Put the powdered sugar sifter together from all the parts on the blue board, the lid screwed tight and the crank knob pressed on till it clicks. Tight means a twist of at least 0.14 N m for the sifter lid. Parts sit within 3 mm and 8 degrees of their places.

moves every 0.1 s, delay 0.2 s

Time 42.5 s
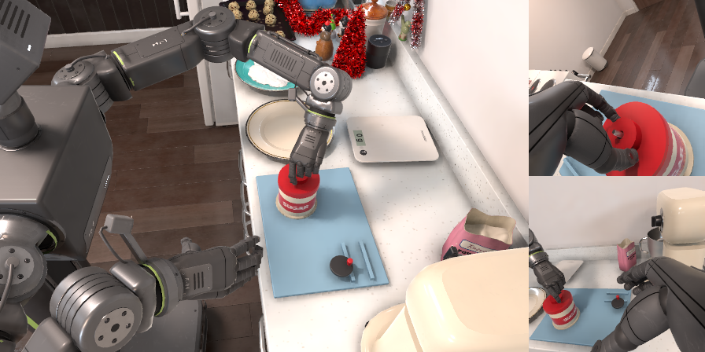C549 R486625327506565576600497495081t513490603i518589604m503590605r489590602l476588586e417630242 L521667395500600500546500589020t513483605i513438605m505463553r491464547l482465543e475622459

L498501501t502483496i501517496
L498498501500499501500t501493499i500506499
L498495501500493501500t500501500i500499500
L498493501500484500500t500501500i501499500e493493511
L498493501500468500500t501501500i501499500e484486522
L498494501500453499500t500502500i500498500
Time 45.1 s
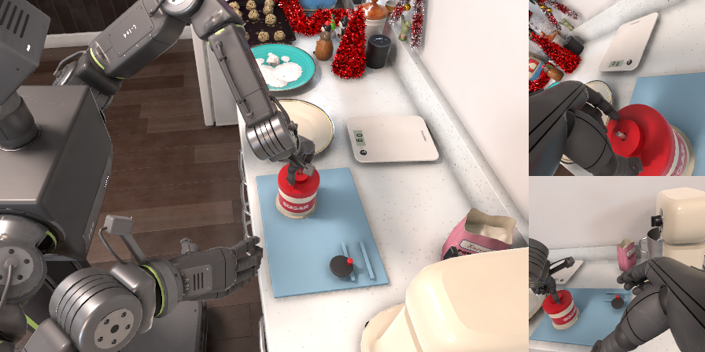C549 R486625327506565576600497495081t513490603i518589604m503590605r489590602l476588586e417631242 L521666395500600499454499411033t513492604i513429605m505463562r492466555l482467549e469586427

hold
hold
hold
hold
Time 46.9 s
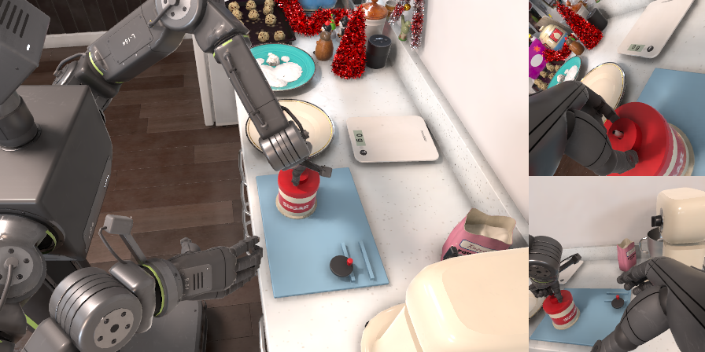C549 R486625327506565576600497495081t513490603i518589604m503590605r489590602l476588586e417630242 L521667395500600500463500407021t513484604i512438605m505463559r492466553l482467548e470586424

L499503502500552501500t501479495r500500498l500500498
L499503501500558501500
L499504501500561501500i503520495m500500498r500500498l500500498
L499504501500563500500
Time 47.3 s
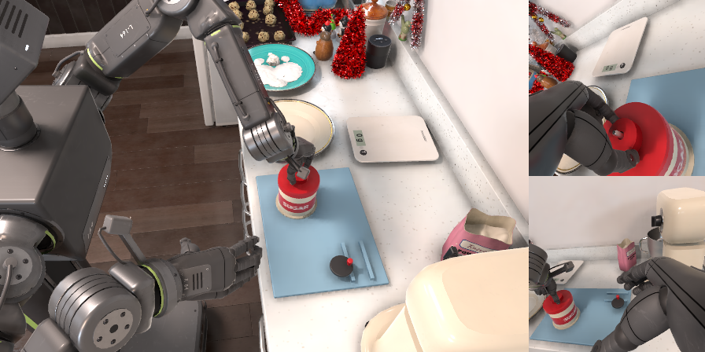C549 R486625327506565576600497495081t513490603i518589604m503590605r489590602l476588586e417630242 L521667395500600500424500435021t514485604i512439605m505463556r492466550l482467545e467583434

L498503501500563500500
L498503501500563500500t500478495m500499498r500499498l500499499
L498503501500561501500
L498504501499559500500
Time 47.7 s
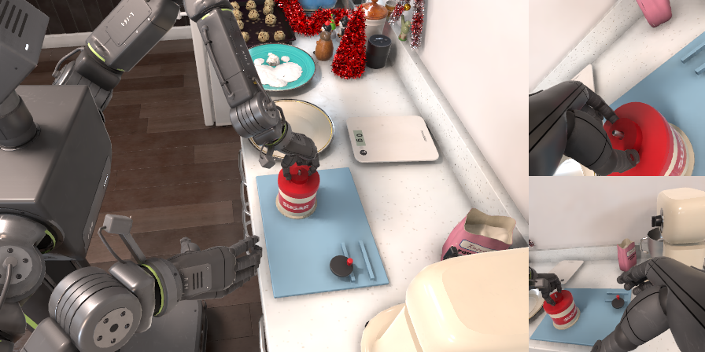C549 R486625327506565576600497495081t513490603i518589604m503590605r489590602l476588586e417630242 L521667395499600501400499495021t514485604i512439605m505463554r492466549l482467544e463586450

L498504501499555500500
L499504501499551500500
L499503501499549500500
L499503501499549500500
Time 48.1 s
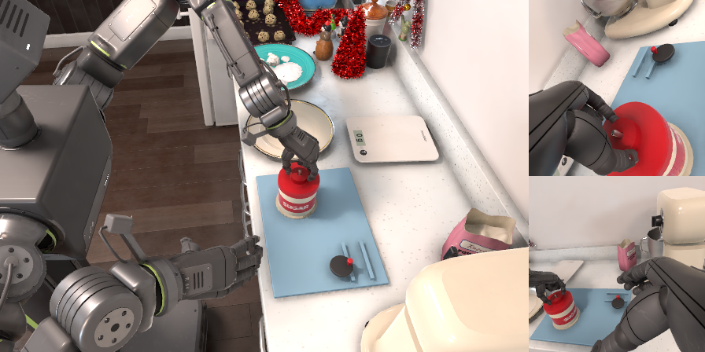C549 R486625327506565576600497495081t513490603i518589604m503590605r489590602l476588586e417630242 L521667395499600501415499553021t512484604i512438605m505462553r492465548l482466543e461593463

L499504501499551500500
L499504501499554500500
L499504501499558500500
L499504501499560500500
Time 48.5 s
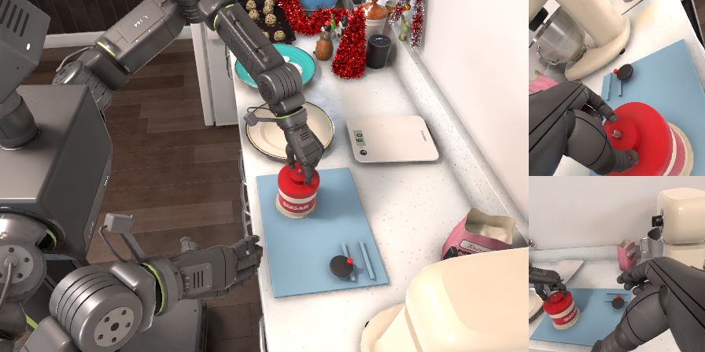C549 R486625327506565576600497495081t513490603i518589604m503590605r489590602l476588586e417630242 L521667395500600501454499589021t513484604i512438605m505462553r492465548l482466543e464608470

L499504501499561500500
L499504501499558501500
L499504501499548501500
L499504501500536501500
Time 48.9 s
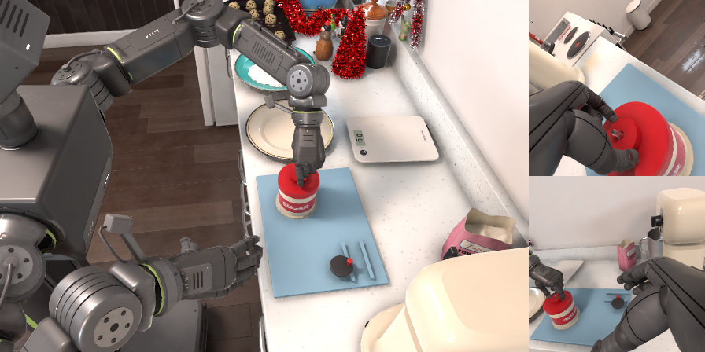C549 R486625327506565576600497495081t513490603i518589604m503590605r489590602l476588586e417630242 L521667395501600501515499599021t513484604i512438605m505462553r492465548l482466543e471620465

L498504501500522500500t499479495i504521495r499499499l500499500
hold
L499504501500505500500
hold
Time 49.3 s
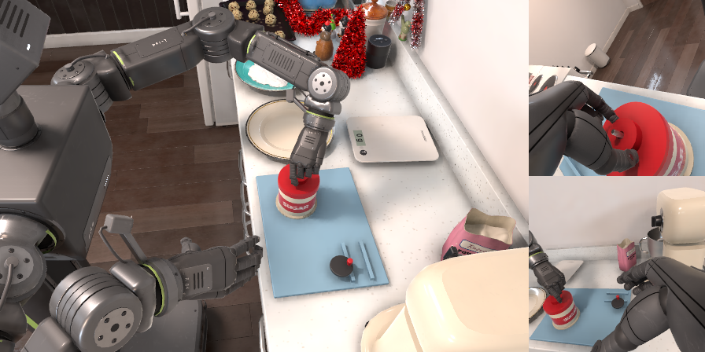C549 R486625327506565576600497495081t513490603i518589604m503590605r489590602l476588586e417630242 L521667395500600500544500590021t512484604i513438605m505462553r491465547l482466543e475623459

hold
hold
L499501501t502484497i501516497e500495498
L499499501501499500500t500494499i500505499e500492498
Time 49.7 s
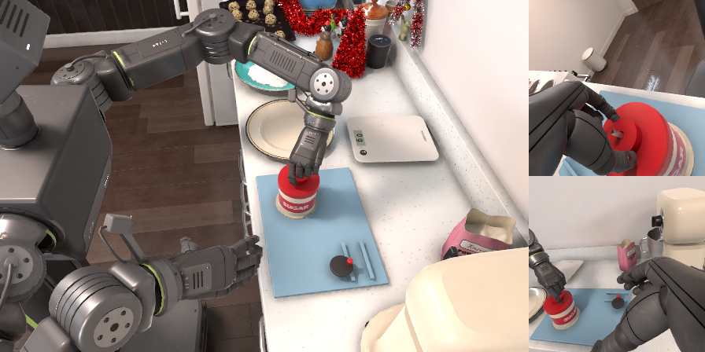C549 R486625327506565576600497495081t513490603i518589604m503590605r489590602l476588586e417630242 L521667395500600500546500589021t511484604i514438605m505462553r491464547l482465543e476623459

L499496501501493500500t500501500i500499500
L499494501500484500500t500501500i500499500
L499493501500468500500t500502500i500499500
L499494502500453500500t500502500i500499500e478483529
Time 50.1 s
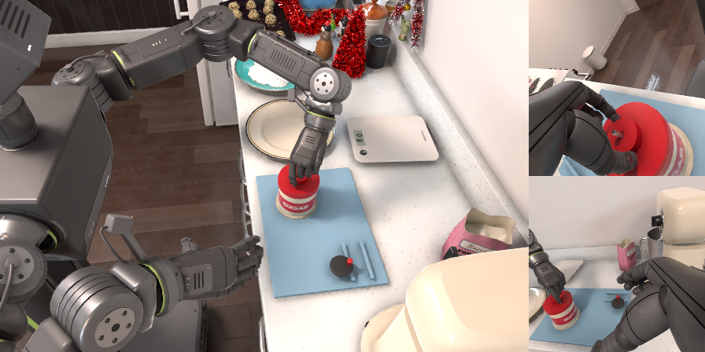C549 R486625327506565576600497495081t513490603i518589604m503590605r489590602l476588586e417631242 L521667395500600501541499591024t511486604i514436605m505462553r491464547l482465543e475620460

L498496502500441499500t500506500i500495500m500500501r500501501l500500501
L498497502499436499500t501506500i500493500m500501505r501502503l500501503
L498498501498437499500i499493500m500502506r500501505e474462516
L498498500498440499500i499498500m500501506l501501504
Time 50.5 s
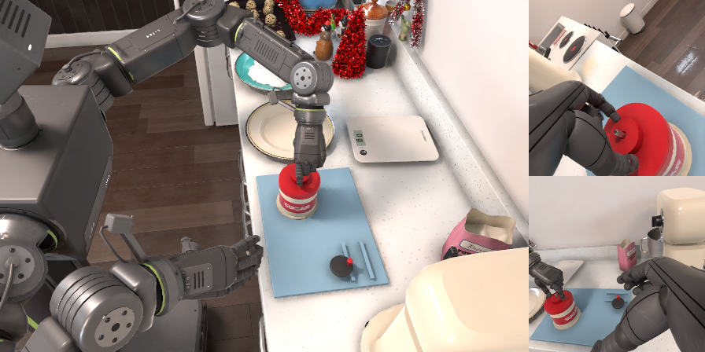C549 R486625327506565576600497495081t513490603i518589604m503590605r489590602l476588586e417630242 L521666396500600503486497599031t511491604i513431605m505463554r491466548l481466544e468614469

L497498500498444499500t501500500m500500505r500500502l501501503e484460496
L497499500499447499500r500500502l501501503e491473494
L497499500499447499500i500501500e499483490
L499499500499444499500r500500502
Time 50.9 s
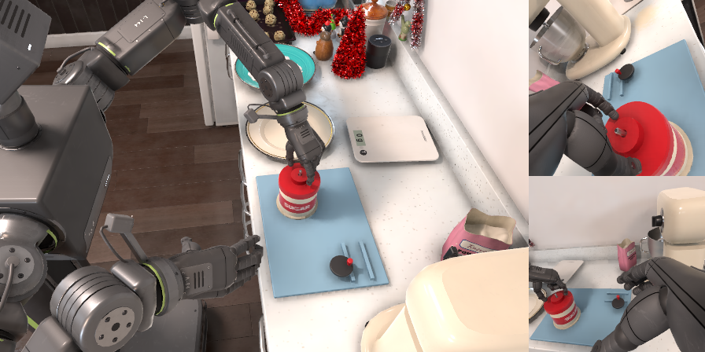C549 R486625327506565576600497495081t513490603i518589604m503590605r489590602l476588586e417631242 L521666396499600502431498572033t512492604i512429605m505464561r492466553l482467548e462602469

L500498500499439499500r500500502l500500501
L500498500500435498500
L500498499500431498500e518477450
L500498500501429498500e519476439
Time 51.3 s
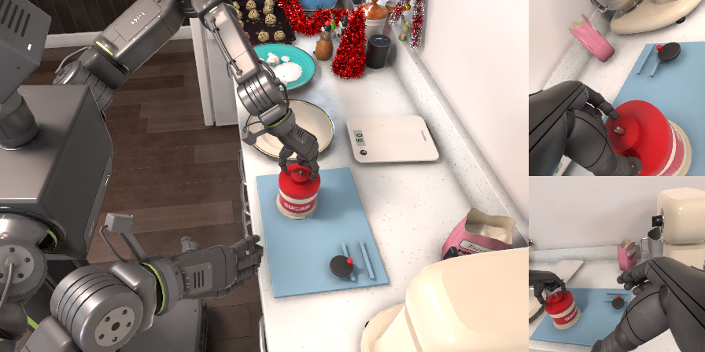C549 R486625327506565576600497495081t513490603i518589604m503590605r489590602l476588586e417630242 L521666396498600500404498527033t512492604i513429605m505464562r492466555l482468550e463599466

L500499500501428499500e515471427
L499499501502428499500e508469417
L499499501502429499500e507479420
L499500501502433499500e507490428
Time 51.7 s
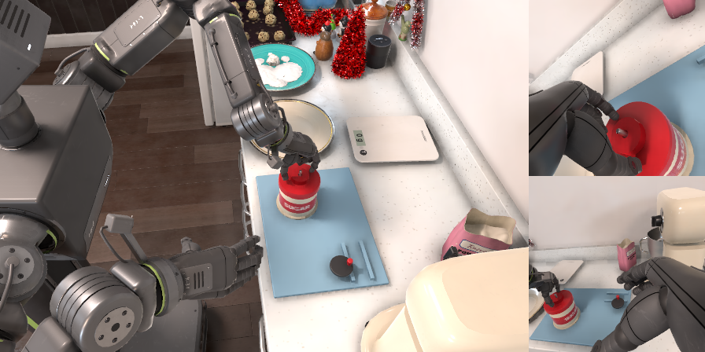C549 R486625327506565576600497495081t513490603i518589604m503590605r489590602l476588586e417630242 L521666395498600498416498446033t512492604i513429605m505464562r492466555l482468550e468589444

L498501500501445499500e505497441
L498502500501459500500e503499453
L498502500501475500500
hold
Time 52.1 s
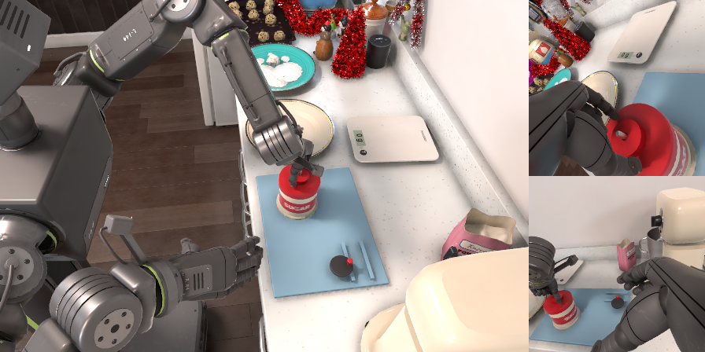C549 R486625327506565576600497495081t513490603i518589604m503590605r489590602l476588586e417630242 L521667396500600499464499407033t512492604i513429605m505464562r492466555l482468550e469586424

hold
hold
hold
hold
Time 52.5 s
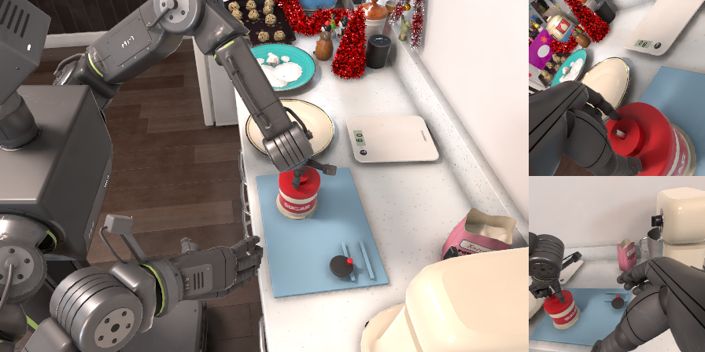C549 R486625327506565576600497495081t513490603i518589604m503590605r489590602l476588586e417630242 L521667395500600500475500403033t512492604i513429605m505464562r492466555l482468550e469586420

hold
Lt500497500i500503500
L499499500t500495500i500505500
L500499500
Lt500496500i500505500
Lt500496500i500505500
L499500501t500496500i500505500
